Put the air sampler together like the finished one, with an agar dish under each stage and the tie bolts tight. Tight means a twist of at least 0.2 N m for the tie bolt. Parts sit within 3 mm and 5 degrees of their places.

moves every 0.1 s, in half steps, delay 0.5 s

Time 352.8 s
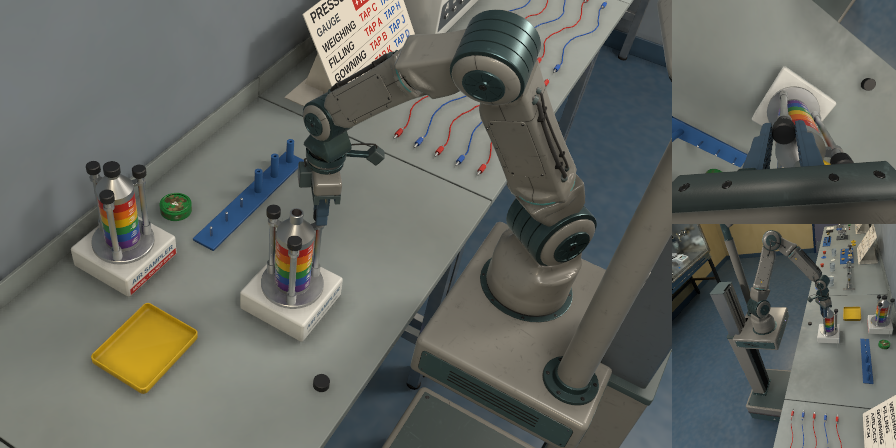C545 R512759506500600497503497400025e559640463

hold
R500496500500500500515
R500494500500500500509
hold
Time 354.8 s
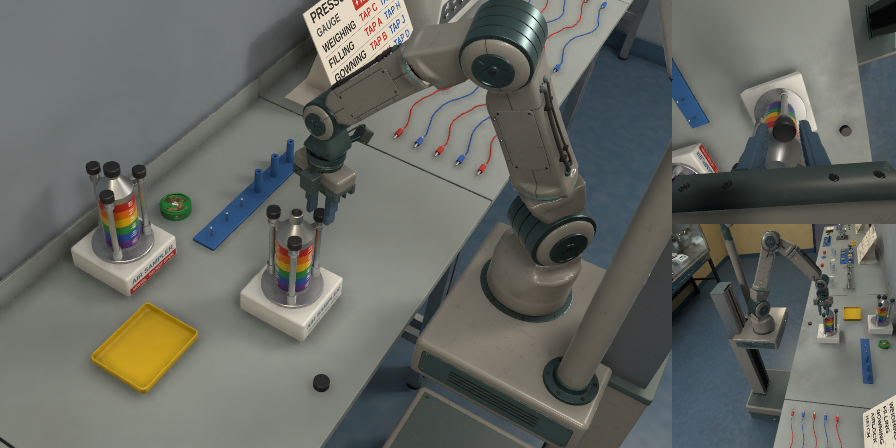C545 R512759507502600498577498436034e563637469

R500500502500394500500
R500500500500394500500
R498498500500394500500
R500500500500394500500e502498510
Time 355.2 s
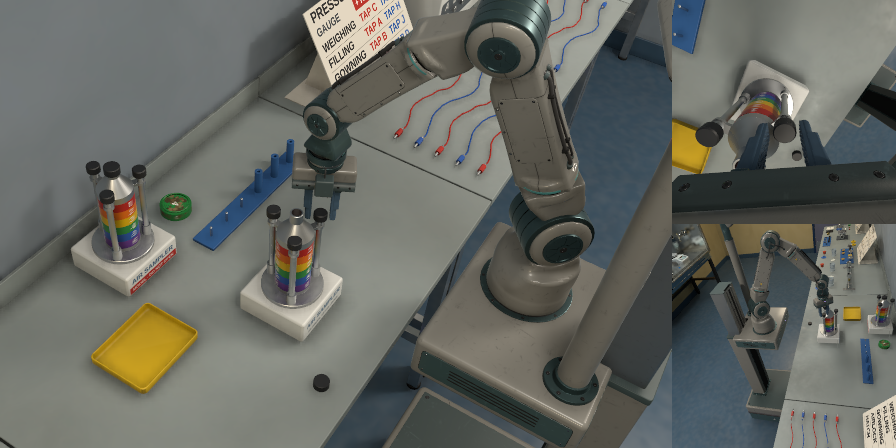C545 R511759507502600499600498509034e565636475

R500500500500396500500
R500500500500396500500
R500500502500394500500
R500500500500394500500
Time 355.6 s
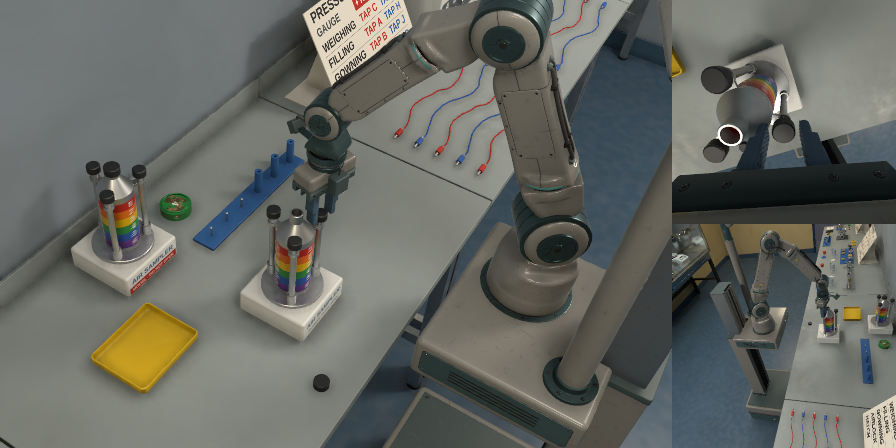C545 R510759507502600501564498577034e567636479

R500500500500394500500
R500500500500394500500
R500500500500394500500
R500500500500396500500
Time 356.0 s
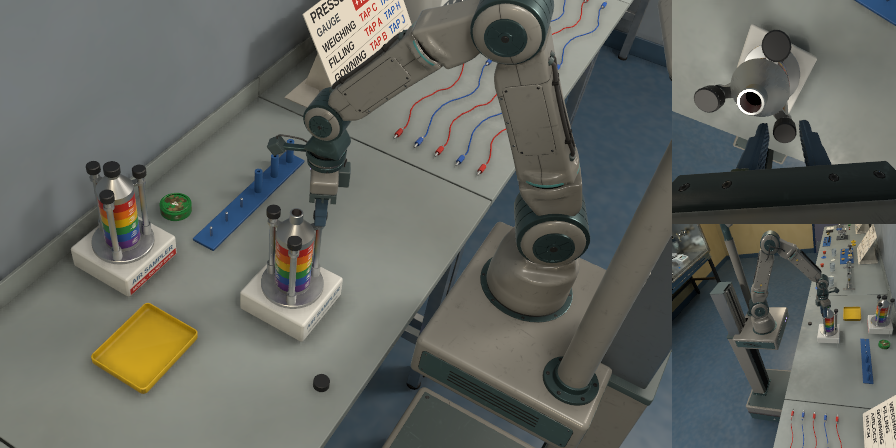C545 R510758505501600503492498600034e568635482

R500500500500396500500
R500500500500394500500
R500500500500394500500
R500500500500394500500
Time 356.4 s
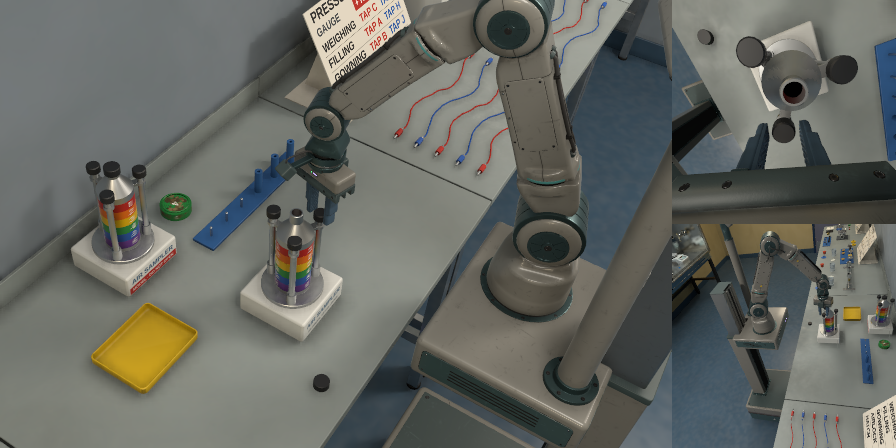C545 R510758505499600502424498565034e569635486

R500500500500394500500
R502500502500394500500e506500511
R502500502500398500500
R500498500498416500500
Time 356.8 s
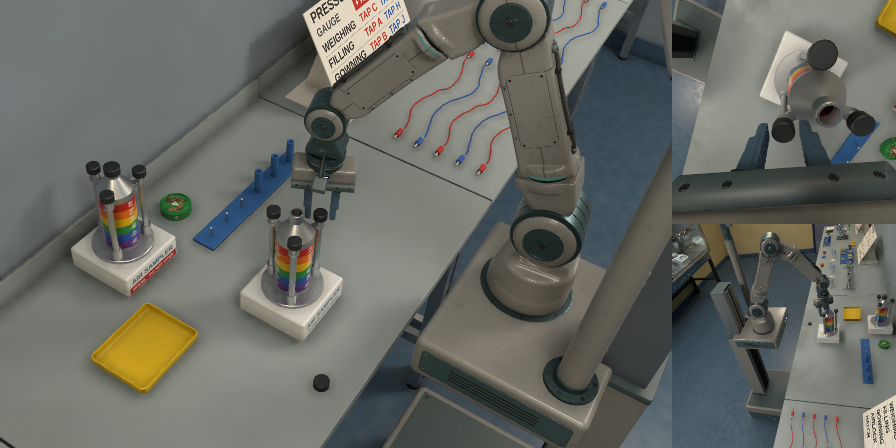C545 R511758504498600501400498493034e570635490

R500500500498440500495e508502523
R500502500500468500500
Re502504514
R500504498
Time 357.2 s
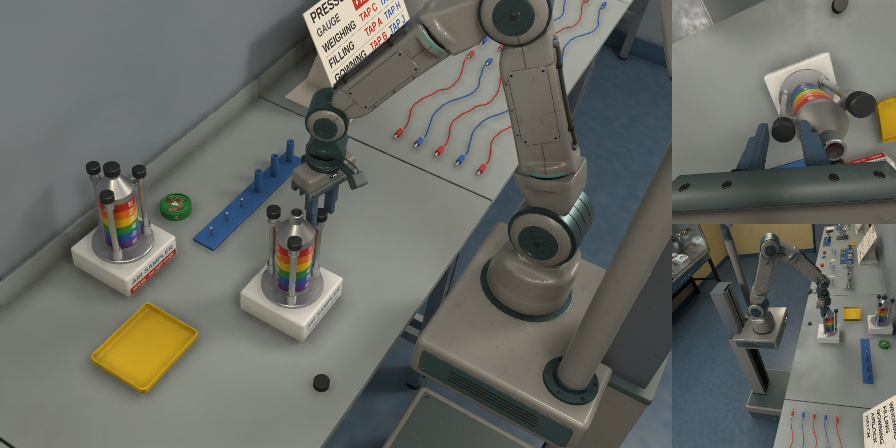C545 R512759505498600499434498425034e571635493

hold
hold
hold
R500500500500500500492
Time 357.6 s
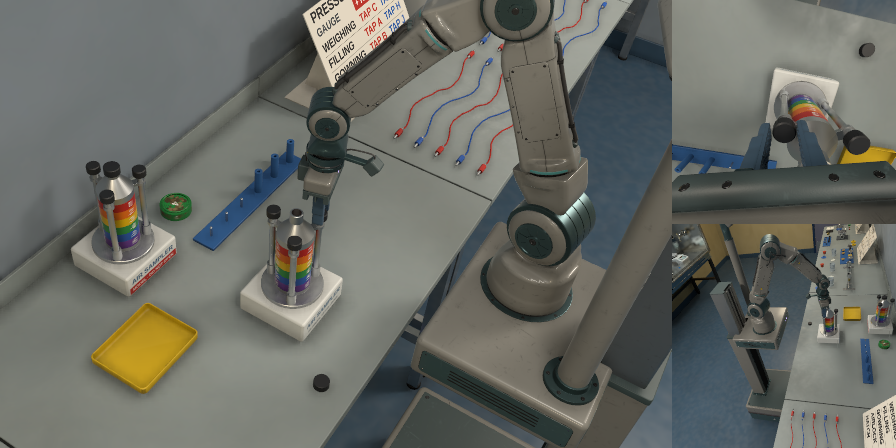C545 R512759506499600498475497403029e572636496

hold
hold
hold
hold
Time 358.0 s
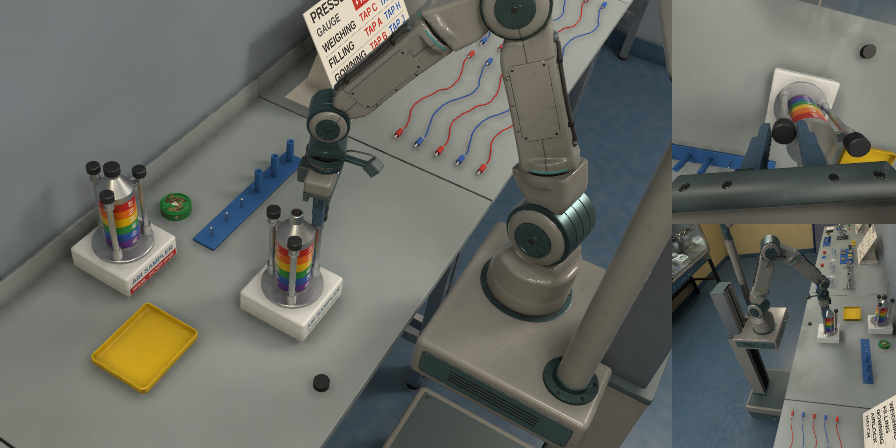C545 R512759505499600498475498403029e572636498

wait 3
R498500500500520500500
R498500500500544500500
R498500500500568502500
R498500500500586502500
R500500500500596500500
R500500500500598500500
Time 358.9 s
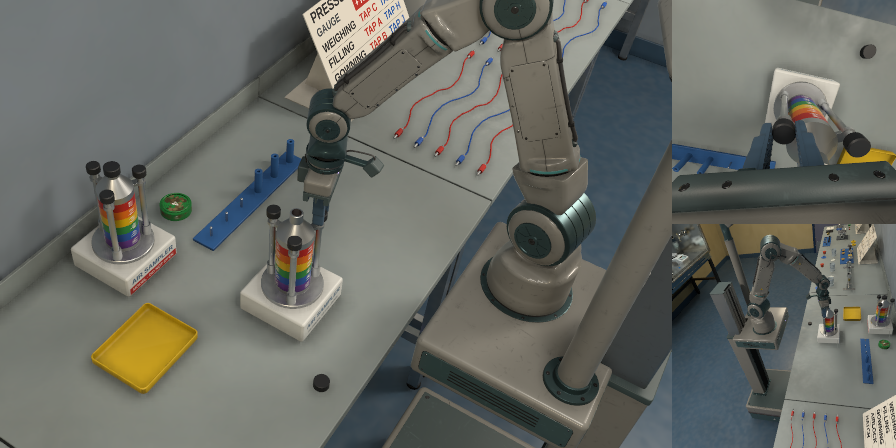C545 R512759505499600498475498403025e572636498

R500500500500598500500
R500500500500598500500
R500500500500598500500
R500500500500598500500
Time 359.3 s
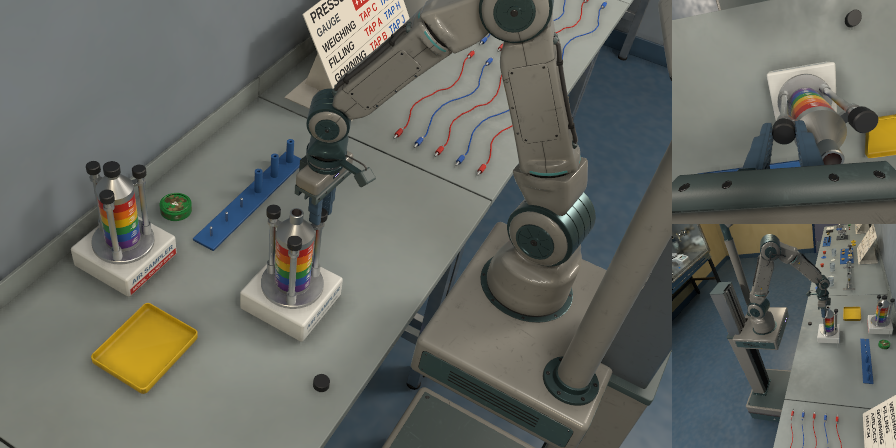C545 R512759505498600499435497424025e571636495

R500500500500598500500
R500500500500598500500
R500500500500598500500
R500500500500598500500
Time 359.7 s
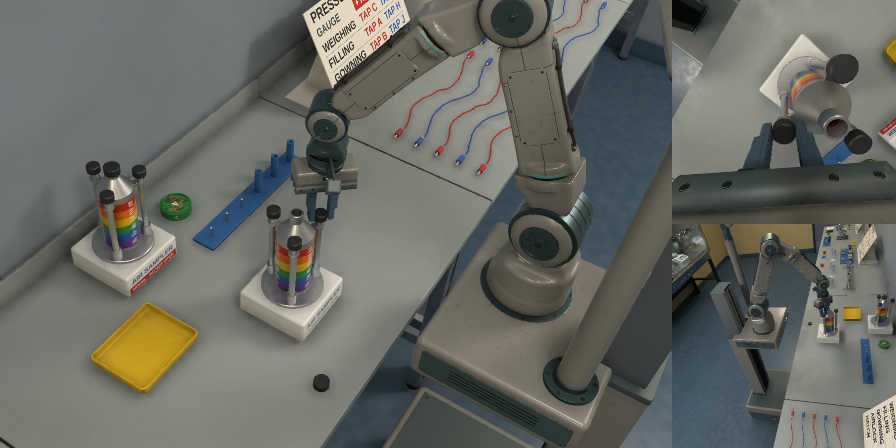C545 R511759504497600500401497486025e570636492

R500500500500598500500
R500500500500598500500
R500500500500598500500
R500500500500598500500
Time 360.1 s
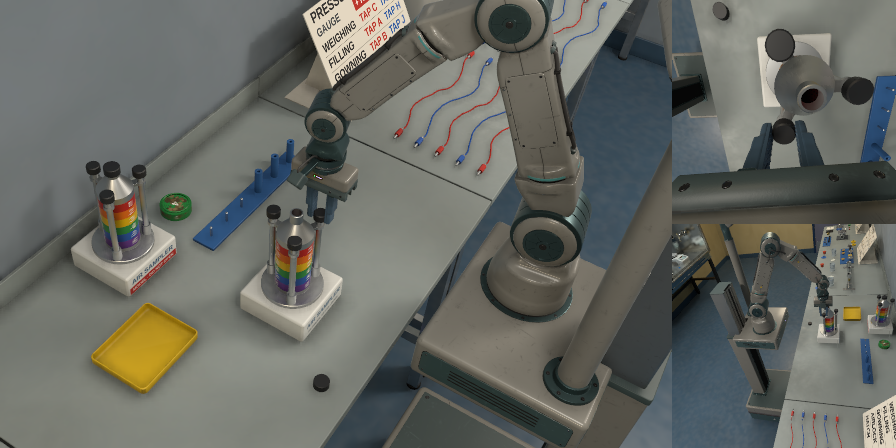C545 R510759505498600502417497556025e569635489

R500500500500598500500
R500500500500598500500
R500500500500596500500
R500500500500598500500
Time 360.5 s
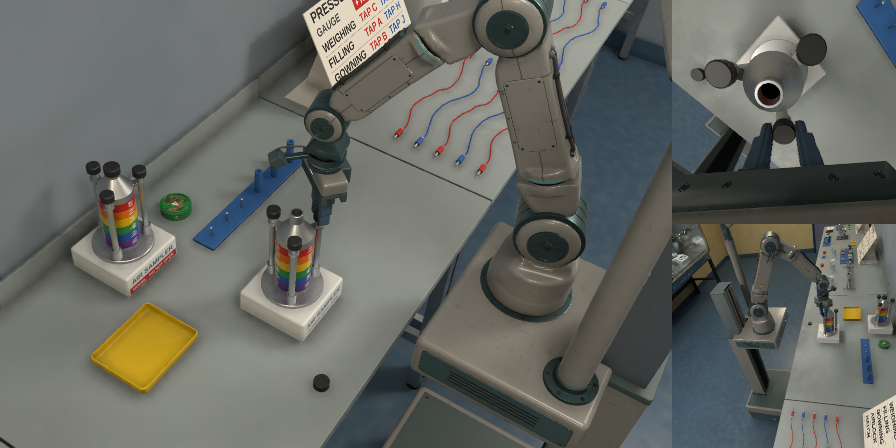C545 R510759505500600503475497597025e568635485

R500500500500598500500
R500500500500598500500
R500500500500598500500
R500500500500598500500
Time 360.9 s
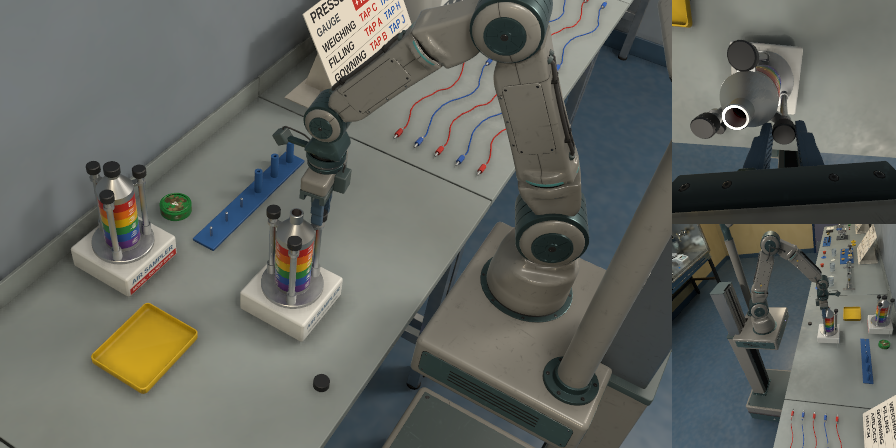C545 R510759506502600502545497589025e567636482

R500500500500598500500
R500500500500594500500
R500500500500578500500
R500500500500556500500
